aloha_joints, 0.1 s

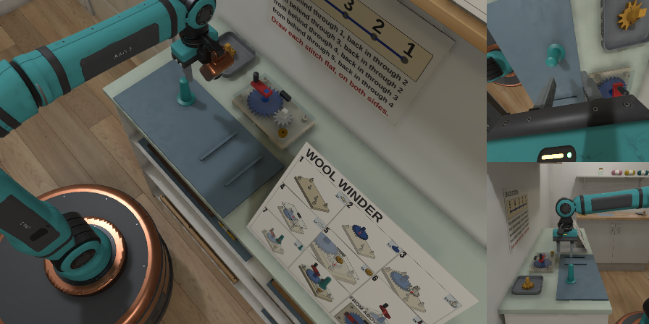R joints -27 -7 104 0 83 91, 526 239 138, 1 0 -100, 89 45 1, 48. Base. Camera 410 -445 1001, 16 41 -90, 96 -28 4
[-0.476, -0.127, 1.821, -0.003, 1.440, 1.583, 0.44, 0.000, 0.000, 0.000]

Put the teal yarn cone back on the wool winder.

[-0.531, -0.163, 1.878, -0.003, 1.429, 1.629, 0.44, 0.000, 0.000, 0.000]
